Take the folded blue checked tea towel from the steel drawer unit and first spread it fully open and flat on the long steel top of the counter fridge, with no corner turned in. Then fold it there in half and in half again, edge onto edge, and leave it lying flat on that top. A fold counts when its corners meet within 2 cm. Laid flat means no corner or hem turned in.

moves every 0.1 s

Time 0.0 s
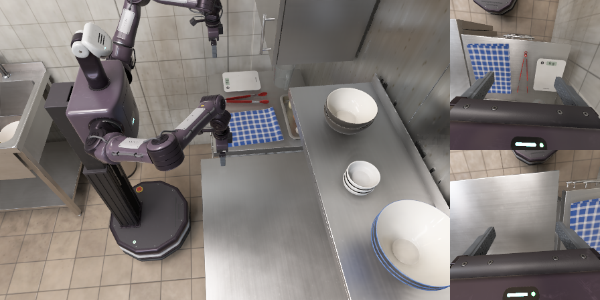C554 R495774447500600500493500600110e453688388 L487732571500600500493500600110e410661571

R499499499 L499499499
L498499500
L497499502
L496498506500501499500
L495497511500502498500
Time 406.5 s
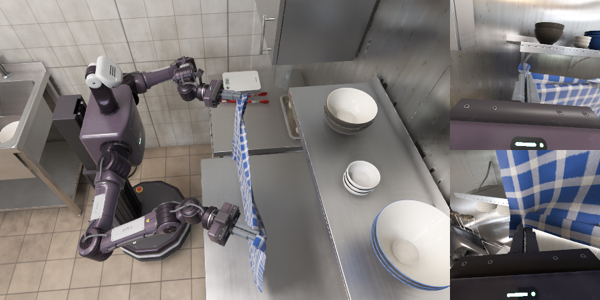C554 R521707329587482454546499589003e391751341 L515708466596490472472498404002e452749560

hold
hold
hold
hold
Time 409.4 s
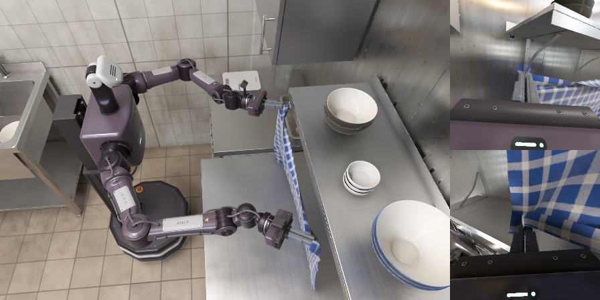C554 R562729331586483452549502587003e424745349 L556728468591482463462499408002e451753561

R476550496504500515500e477504490 L474551501507500511500
R474548496504500515500e478502492 L471550501506501511500
R473548496505500516500 L470549501507501510500
R473549497505500516500 L471550501507501510500
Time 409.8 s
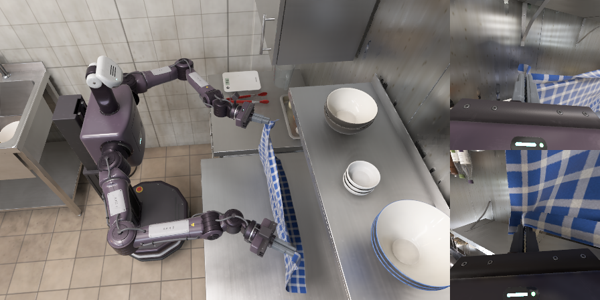C554 R553748331588503452548507587003e413747345 L545747468592498460460502408002e447758568

R473548497504500515500 L471548501507502510500
R473547496504500515500 L470548501508502510500
R471544496504500515500 L468546500510504509500
R469542496503501515500 L467543500512507508500
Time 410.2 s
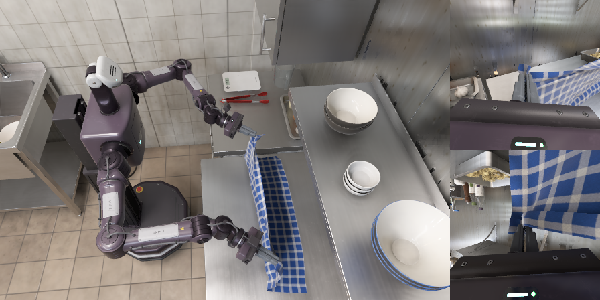C554 R541768330585525453545511588003e404749343 L533768467589515458456506410002e443762572

R468540496502501514500 L467540501513509507500
R466538497502500514500 L466539501514511506500e492497511
R464535496502500513500 L465536500517513506500
R463532495502500513500 L463533501519515506500
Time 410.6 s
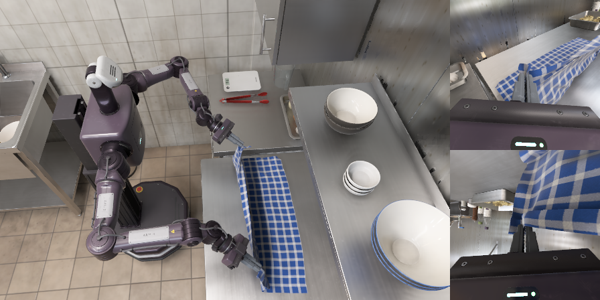C554 R526787329577545455542517589003e396750342 L516787466578535449440520423002e439761577

R462531495502500513500 L462532501520517506500
R462530495502500512500 L462531501521517506500
R461530495502500512500e482504501 L462531501521517506500
R461529494502500512500e483505501 L462531502522516506500
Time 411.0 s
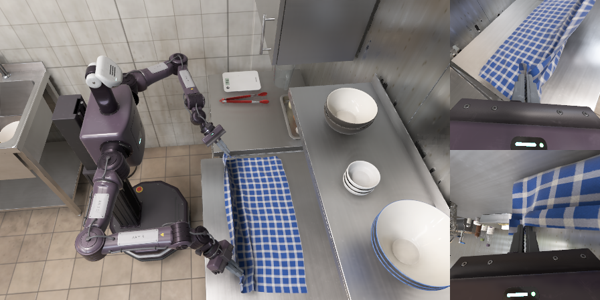C554 R510801328568560458537521590003e387751342 L500800464561556444421534449002e439758578

R461528494501500512500e484503501 L462531502523516506500
R460530494501500512500 L462531502523515506500
R460529494502500512500 L462530503523514506500
R460528493502501512500 L461530503522514507500
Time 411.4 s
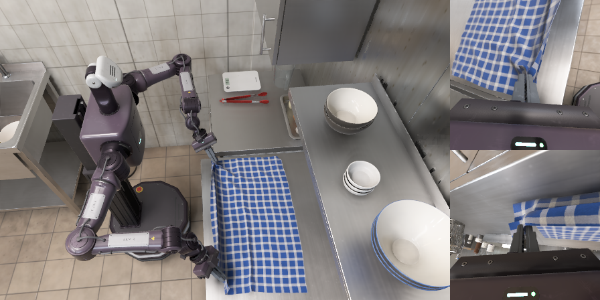C554 R493813327557572461532523592004e379751342 L484813463543577453410538480002e446754570

R460525493502501513500 L461527504520515508500
R459523494502500514500 L460525504517515509500
R458520493502501515500e493502502 L459522504515514510500e513494474
R460518493502501514500 L461519505514513511500
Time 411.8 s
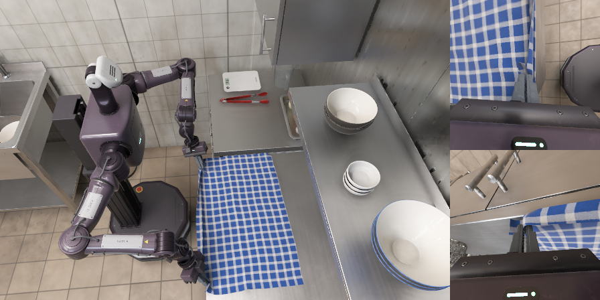C554 R479823326544583465528524593004e374751343 L469823461526589463405530505002e452751559

R474510494501501509500 L475513506509509508500
L490506507505504503500
R497499496
hold
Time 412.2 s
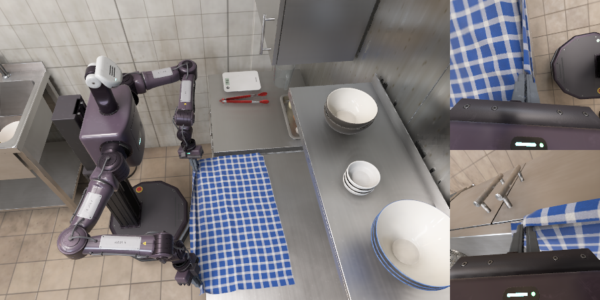C554 R470827326535588467526524593004e373751344 L461827461516594468404522516002e453751556

hold
hold
R499496498498500500503 L500499504503500501510
R501494500498500500508 L502496502
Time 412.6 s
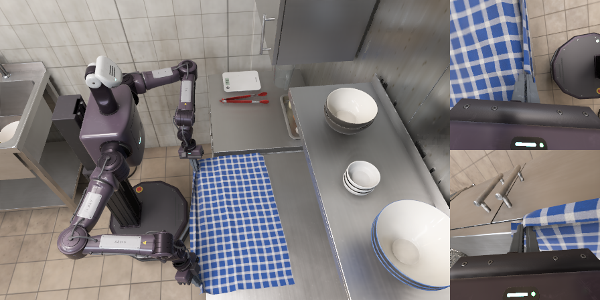C554 R471826326535588467526525593003e373751344 L462826460515594469404521516002e453751555

R501495500 L501497503503501500500
hold
hold
R498499501500500500509 L498499501500500500509
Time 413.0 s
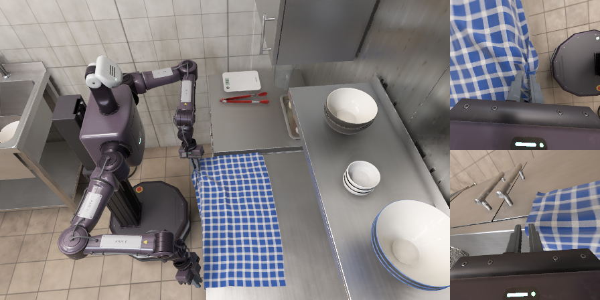C554 R471825326535587466526526593019e373751343 L462826461515594471404521517019e454750554

L499499501500500500500
R499499501500500500508 L499500501500500500508
hold
R499498501500500500506 L499499501500500500506
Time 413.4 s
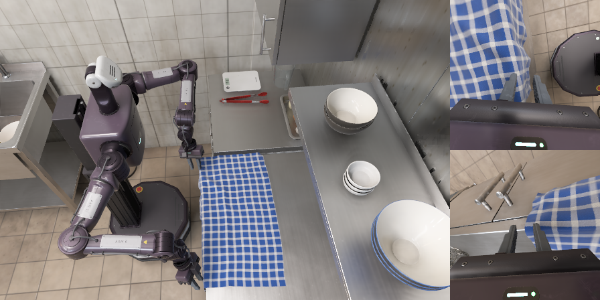C554 R471825326535587466526526593035e373751344 L462826461515594471404521517034e454750554

R498493502 L499493501
R497486503 L498486502
R495474505 L497474504e498478503
R495465508501499501500 L497464506e496465505
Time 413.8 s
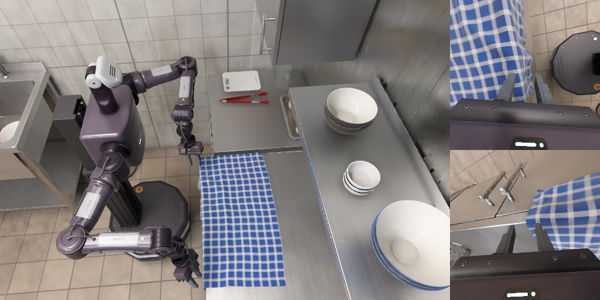C554 R470817327535587466526526593035e372752344 L462817462515594471404521517035e453745555

R498467507500495503500 L500466507500499501500e495470504
R504475504499490506500e516490496 L504475506501498502500e496478502
R513487501499484510500e526484495 L510487506501497502500e496481500
R519497499498478513500e535487495 L513496506501496503500
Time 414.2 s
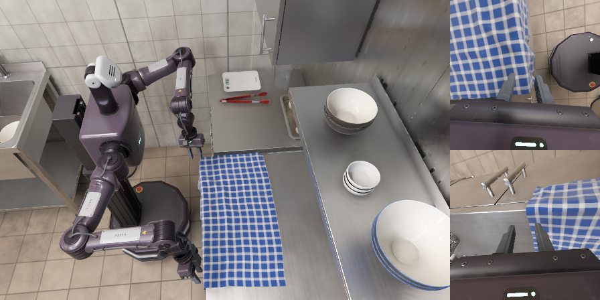C554 R473808328530591472504528596035e378748343 L465808465514595472403518514035e451734557

R521501498497475514500e538493497 L514500505501496504500
R520501499496476513500e538498499 L514501505501496503500
R512500500496483509500e527501500 L509501505500497502500
R505499500497491504500e514500501 L503500503
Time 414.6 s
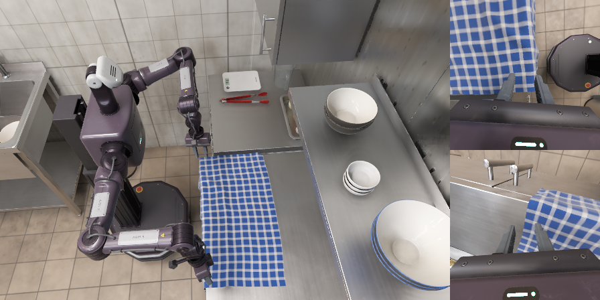C554 R481809328523594475470531590035e392746342 L470809466510596474401513509035e451734557

R502498500498495502500e509500501 L500499502500499500500
R501498500499496502500 L500499502
R503499500499496502500e509498501 L502500501e500500499
R504500501498496502500 L503500501500499501500e501501498
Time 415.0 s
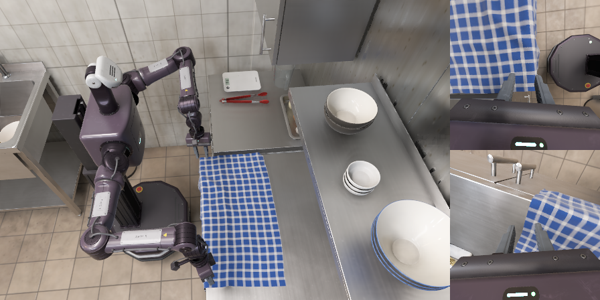C554 R482809327522594475464531588035e394746342 L471809466511596474401513508035e451734557

R503501501498495503500e510497501 L502500502e500501498
R503498500498495502500e508496501 L501500502e501501498
R502499500499495503500e509497501 L501499502500499500500e501502499
R502499500499495502500e509499501 L501499502e501501498
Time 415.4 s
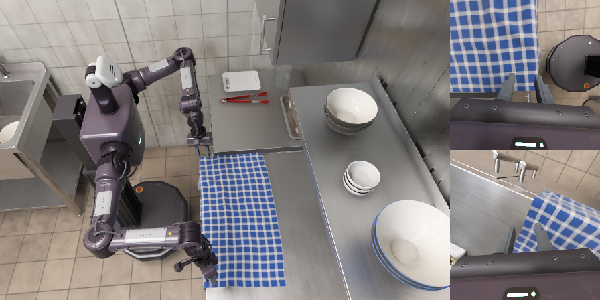C554 R484809327519595475456531584035e398743342 L472809467510596474401512506035e451734557

R502500500498495502500e508501501 L502500502500499501500e501501499
R502499500498495502500e508498501 L502500502
R502501500498493504500 L503500502500499501500
R505500500497491505500 L505500503
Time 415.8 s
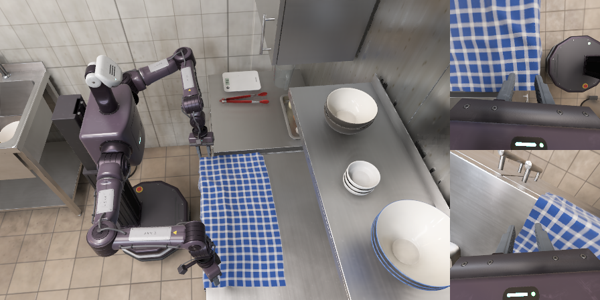C554 R486810326517595473446531578035e401740343 L474809467509596475401510505035e451734557

R508499502496489505500e519462511 L505500503500498501500
R509498502495488505500e520467513 L505500503
R508498500495487506500 L506500503500498501500
R513499499492482509500 L509500504500497502500
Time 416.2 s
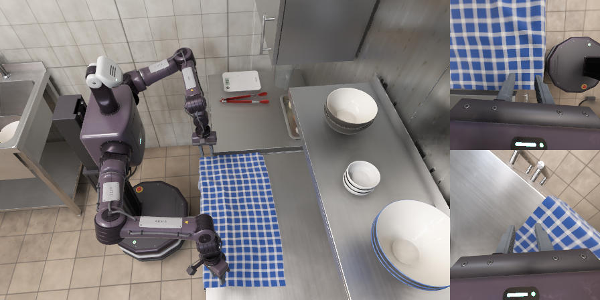C554 R490810326514594470431531566035e409726348 L477809468508596475400509503035e451735557

R518499498488476513500 L513501505500496503500e501496496
R521499499486473515500 L515502506500496503500e501494494
R522499499484474515500 L515502507500495503500
R521499498482476515500 L514502507500495503500
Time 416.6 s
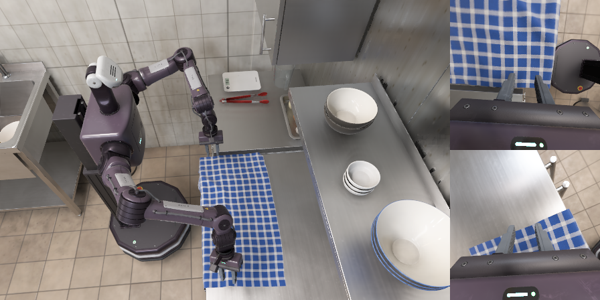C554 R500810325508589455407522528035e427717359 L483810470505597476400504496035e451733556

R521499498481477515500 L514501506500496502500
R521499498480478515500e537506530 L514501505499496502500
R519499499481481514500e531514523 L513501505499496502500
R511499500488489508500e519513512 L507500504500497501500
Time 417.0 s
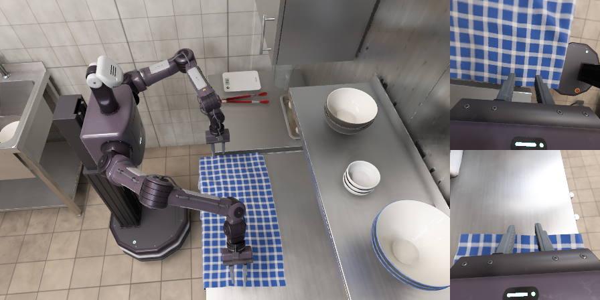C554 R510811324507574433400502491035e442719371 L490811473503597475401500489035e452734555

hold
L498499500500500500500
hold
R499498501
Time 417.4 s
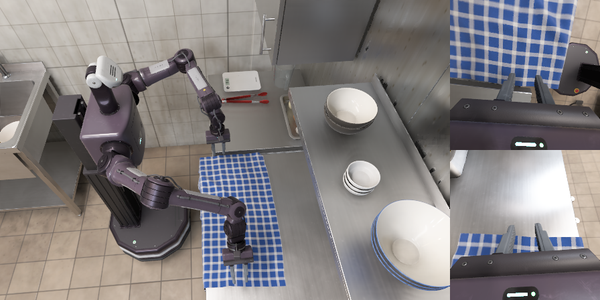C554 R511810324508571431401500488035e443719372 L491811473502597475401500488035e452734554

R500499501499500500500
hold
R498498501500500500500
L499499501
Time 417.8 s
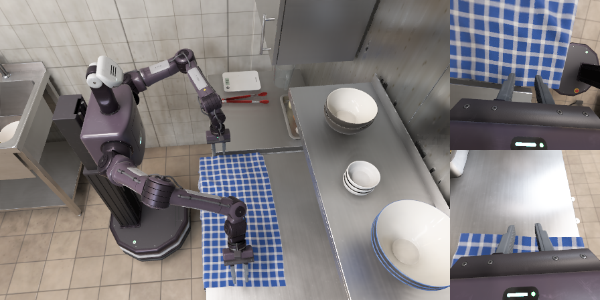C554 R511810324508571430401499488035e443720372 L491811473502597475401499488035e452734554

hold
hold
R499499501
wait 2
R498497500
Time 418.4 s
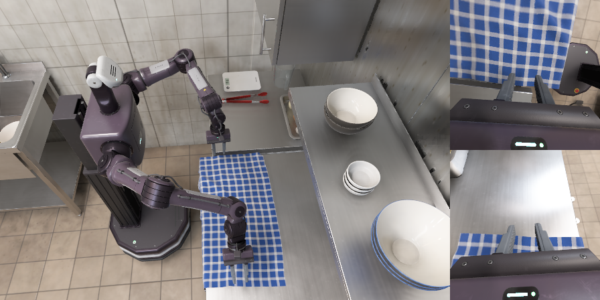C554 R511810324508571430401499488035e443720372 L491811473502597475401500488035e452734554

R497495497500501499500
R496493494500502498500
R495491492500503497500
R494489490500503497500
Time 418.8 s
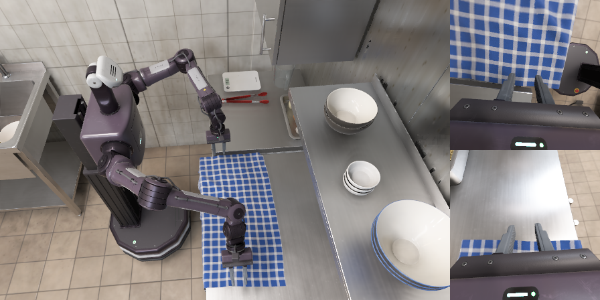C554 R510808321508571430400502491035e441719370 L491811473502597475401500488035e452734554

R493487488500504496500
R491485486501505495500
R490484484501505495500e491495495
R488483483501506495500e491495495
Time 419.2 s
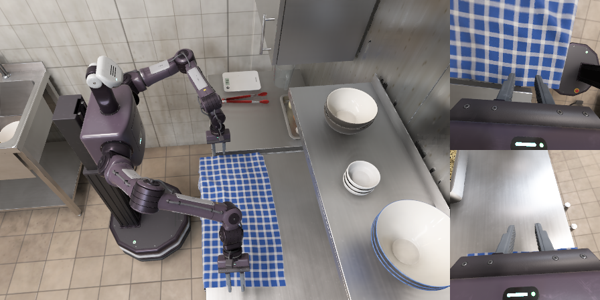C554 R506802314508572431400510499035e436716367 L491811473502597475401500488035e452734554

R486483482501507494500e488496492
R485484481502507493500e486496491
R483486481502507493500
R481487481503508493500
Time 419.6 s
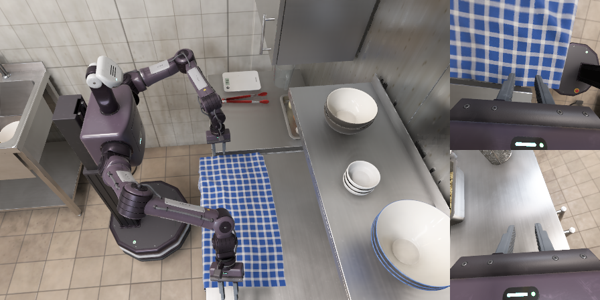C554 R500796306507573432402519509035e428714362 L491811473502597475401500488035e452734554

R480489482504508492500
R479491483504508492500
R479494485505509492500e481502490
R479497487506509492500e481503490
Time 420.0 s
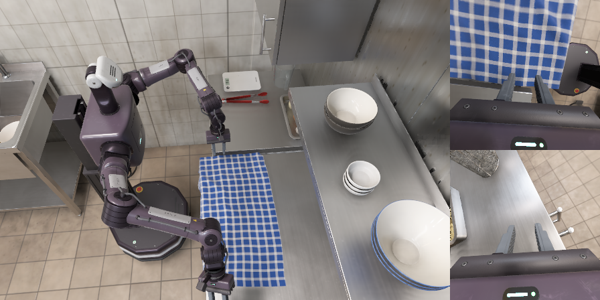C554 R491793297508578437408530525035e417714356 L491811473502597475401500488035e452735554

R480501489506508491500e480507488
R481505492507508491500e479511487
R484509496508508491500
R487512500509507491500
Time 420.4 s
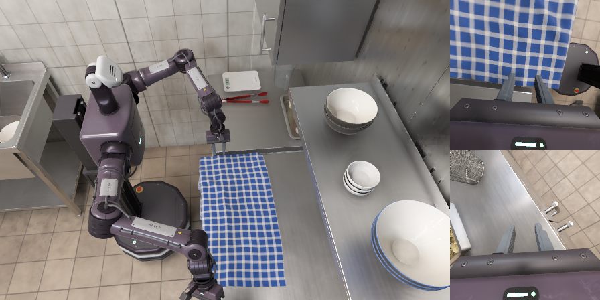C554 R484795294512582444416538539035e406719350 L491811473502597475401500488035e452734554

R491515505510506491500
R496517510511506491500e486522490
R500518514511505491500e488526490
R503519518510503492500e492527491
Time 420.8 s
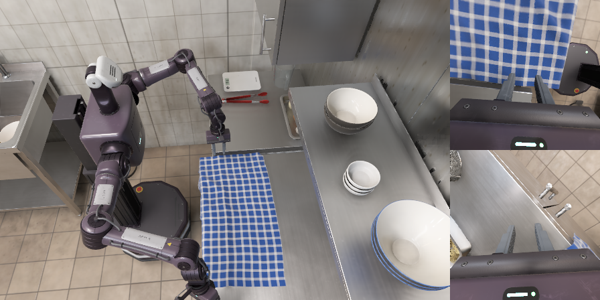C554 R483804299521589459427542554035e399728345 L491811473502597475401500488035e452735554

R506518522509500494500e494526493
R508518525508498495500e498526494
R509517528506496496500e499525495
R509516529504493498500e500521497 L499500501
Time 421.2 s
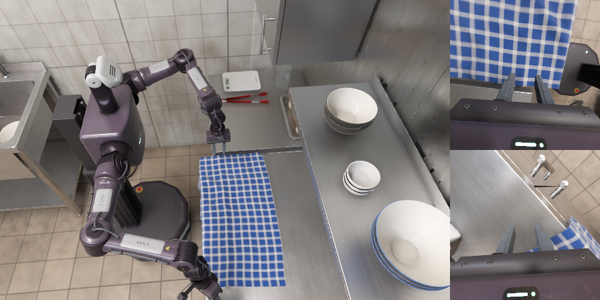C554 R488813310528591470427540555035e396738342 L491811473502597475401500488035e452734554

R509515530502491500500e504520498
R508515530501490501500e505520498
R508512530500488501500e506516498
R508510531498487502500e508514500
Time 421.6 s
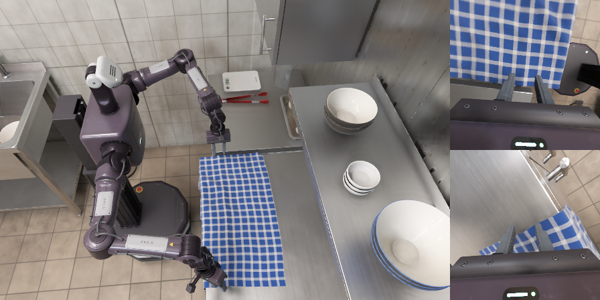C554 R492819323531592476418539542035e397745342 L491811473502597475401500488035e452734554

R509508533497486502500e510513500
R510507534497486501500e510512501
R511504533497486500500
R510502533496485501500
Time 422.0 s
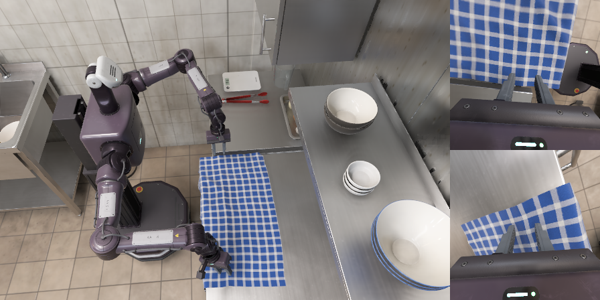C554 R497822336534591478411539524035e400749342 L491811473502597475401500488035e452735554

R511499533496485501500e513508502 Le500500498
R512498533495486500500e514503502 Le500500498
R513496532494486499500e516503502
R514497532494486499500e518502504 Le500501498
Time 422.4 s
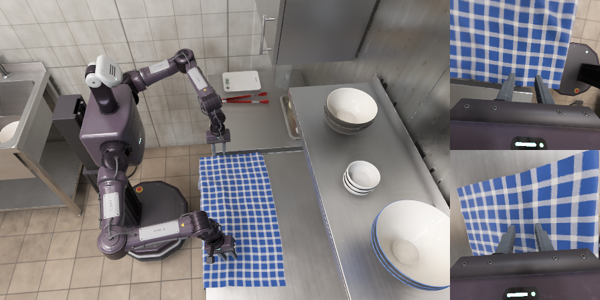C554 R503822352539590479408539497035e405751343 L491812473502597475401500488035e452734554

R515499528493488499500e521500504
R518499523492491499500e524497506 Le500500498
R518501519492493499500e527495507
R520500514492495498500e527493508
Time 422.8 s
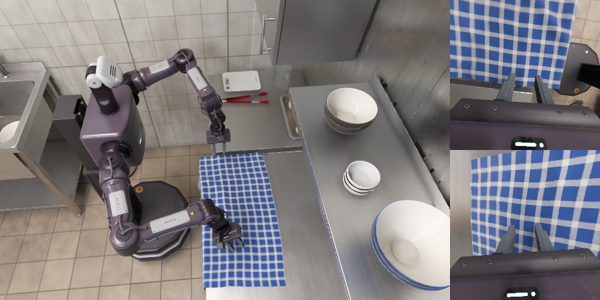C554 R512823361543586474410539480035e415750345 L491811473502597475401500488035e452734554

R520500509491497497500e526492510
R520497503490498496500e525489510
R519495499490499497500e525487512
R516493495490500497500e523486512
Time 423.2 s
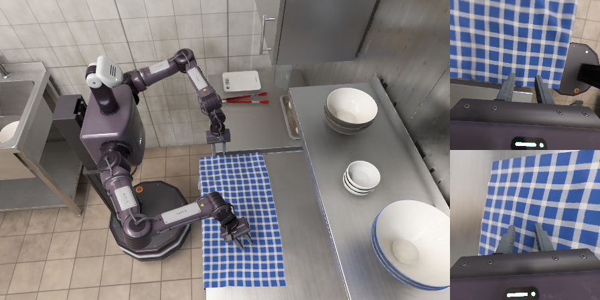C554 R521822362548580463412539472035e425745350 L491812473502597475401500488035e452734554

R511491491489501498500e519486512
R506490485489502500500e516485512
R500491481490502503500e513485511
R493490477491503505500e510486509
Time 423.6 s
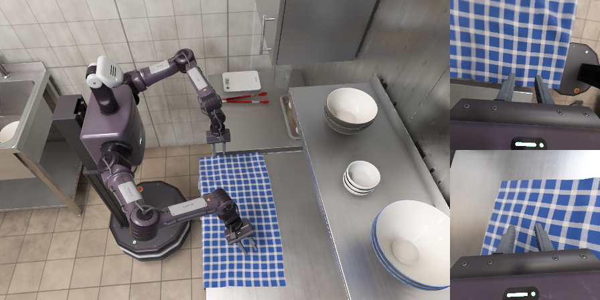C554 R523818354545574449411533468035e431738354 L491811473502597475401500488035e452734554

R485491473493505507500e508485508
R478492471494507508500e506486507
R473491471494509510500e505488507
R471490473495509510500e505490506
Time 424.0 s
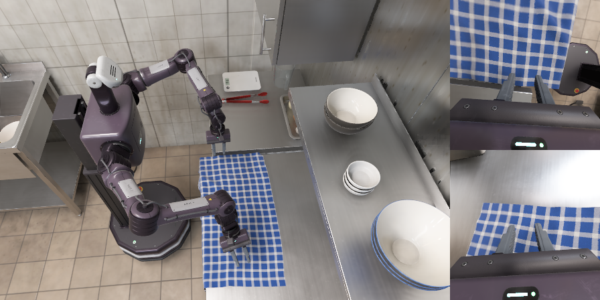C554 R515815342531573440405520475035e432732356 L491812473502597475401500488035e452734554

R472491478496509509500e503491505
R474492482497508508500e503494504
R477493485498507507500e503495504
R481493489499506506500e503495504
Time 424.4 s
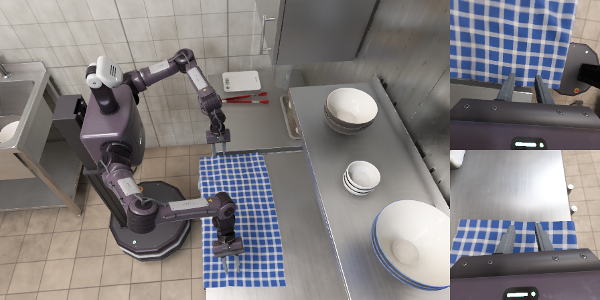C554 R503812333513573433401506487035e431729357 L491812473502597475401500488035e452734554

R485494493499505504500e503497503
R489495495499504503500e504498503
R493497497
hold
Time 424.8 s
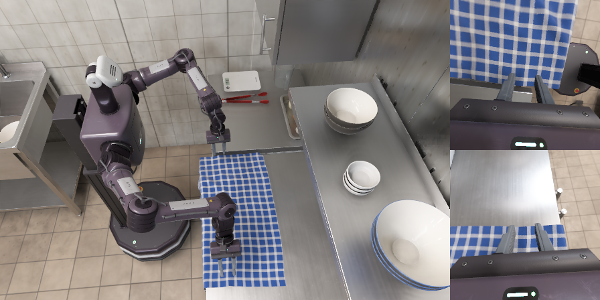C554 R499810330507573432400502491035e431728357 L491811473502597475401500488035e452734554

hold
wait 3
R500499501
hold
hold
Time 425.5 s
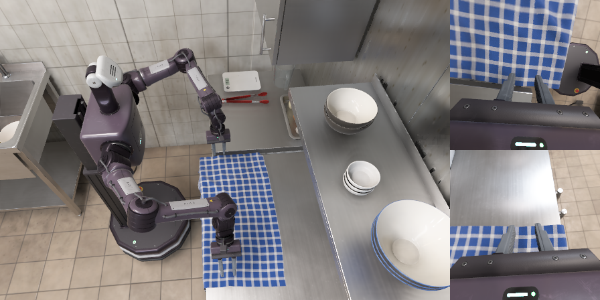C554 R500810330507573432400502491035e431728357 L491811473502597475401500488035e452734554

R499500501 L499502501
R499513501499501500500 L500513502499501500500
R500526501498501501500 L500525502498503499500
R500529501e515517506 L501529503498503499500
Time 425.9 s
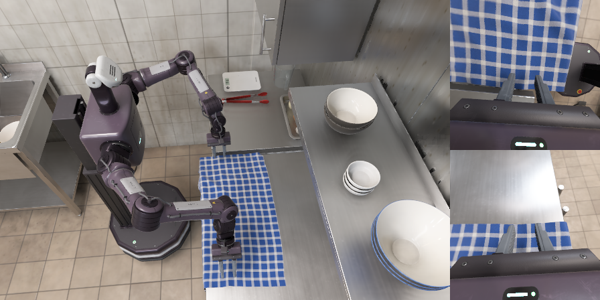C554 R500818330506572431400501492035e435730359 L491819473502596474400500491035e452737555

R500524501499501501500e511518504 L501525502499502500500
R499517501 L499518501499502500500
R499512501 L499512501
R498509501e504509501 L499509502
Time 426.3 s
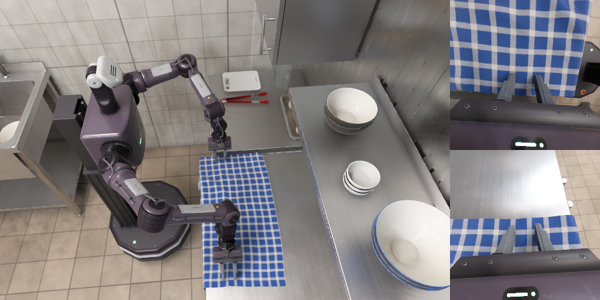C554 R500826330505572431400500493035e438736360 L492827474502596473400500493035e453742555

R498507501e502509500 L499507501
L499504500
R499502501500500500497 L498502501500500500497
R499502500500500500496
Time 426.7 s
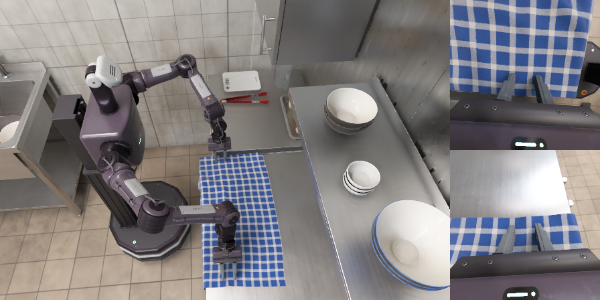C554 R500827331505571430400500493035e438738360 L492828474502596472400500493035e453743555

R499502500501500500509
L499502500500500500509
hold
hold
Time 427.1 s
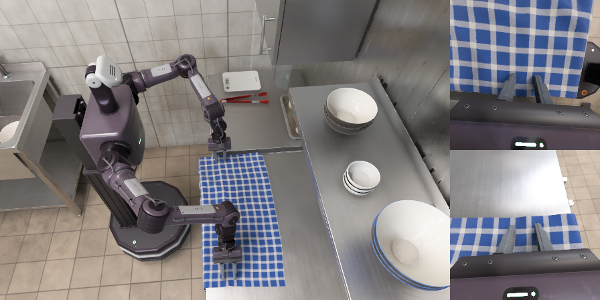C554 R500827331505572430400500493034e438738360 L492828474502596472400500493032e453743555

hold
hold
hold
hold
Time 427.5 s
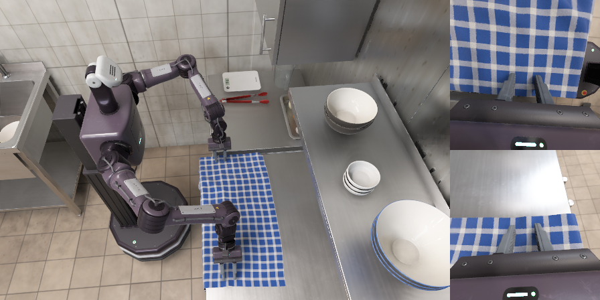C554 R500827331505572430400500493034e438738360 L492828474502596472400500493034e453743555

hold
hold
hold
R499501501500500500490 L499502501500500500490
R499501501500500500490 L499502501500500500490
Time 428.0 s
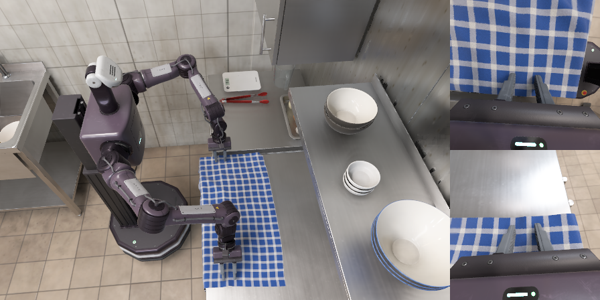C554 R500827331505571430400500493034e438738360 L492828474502596472400500493034e453743555

R499501500501500500490 L499502501500500500490
hold
hold
R499501501500500500490 L498502501500500500490
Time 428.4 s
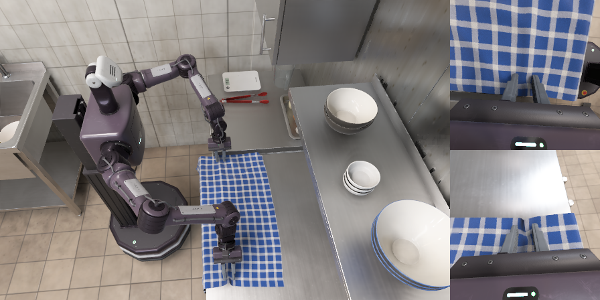C554 R500827330505572431400500493024e438738360 L492828474502596472400500493024e453743555

R499501501500500500490 L498502501500500500490
R499501501500500500490 L499502501500500500490
hold
L498503501500500500490
